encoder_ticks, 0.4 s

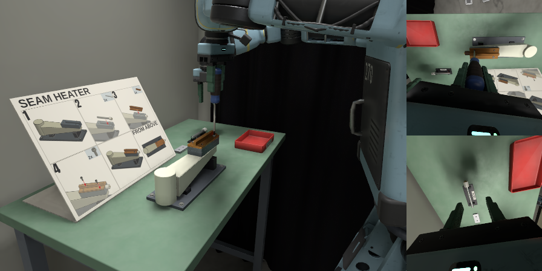R joints 103 36 -111 60 -77 78 -62, 578 -338 1009, -1 0 -100, -99 10 1, 52. L joints 105 -5 -92 64 -82 91 -130, 464 -87 1107, 1 0 -100, 34 94 0, 29. Torso joints 519. Base. Camera 206 681 1239, 34 -88 -33, -93 -36 1
3216,2452,787,2726,1176,2934,1339,52,3242,1987,1005,2782,1109,3083,569,29,519,0,0,2048

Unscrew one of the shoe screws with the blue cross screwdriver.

3219,2453,788,2727,1176,2934,1339,52,3246,1990,993,2788,1114,3071,901,0,518,0,0,2048
